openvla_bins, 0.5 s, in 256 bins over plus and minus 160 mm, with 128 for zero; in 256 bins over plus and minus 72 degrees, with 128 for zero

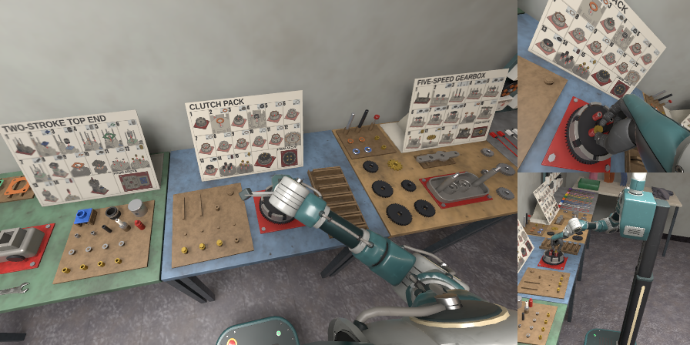R 60 86 713, 1 60 80, 3 -80 60, 5, tips 15 33 124, 16 61 125, 7 45 63, -10 43 56, -22 42 51. Base. Head -11 53. Camera 1526, 0 -60 -80

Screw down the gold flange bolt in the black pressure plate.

127 129 128 127 69 48 22 128 126 128 128 129 128 128 127 132 128 127 133 128 127 131 128 128 128 128 128
